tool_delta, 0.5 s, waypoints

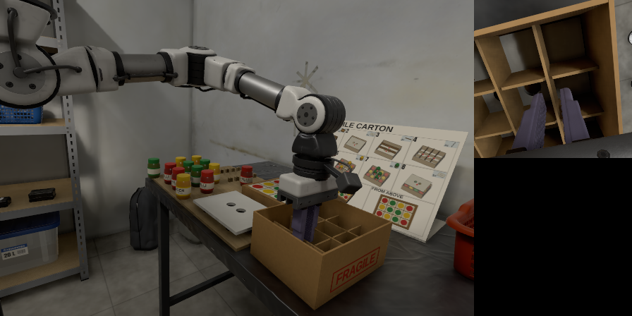R 137 234 403, 0 100 0, -83 0 -56, 18. Base. Camera 302, 1 22 98, 100 -6 0

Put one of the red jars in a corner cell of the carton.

R496500432500500500500
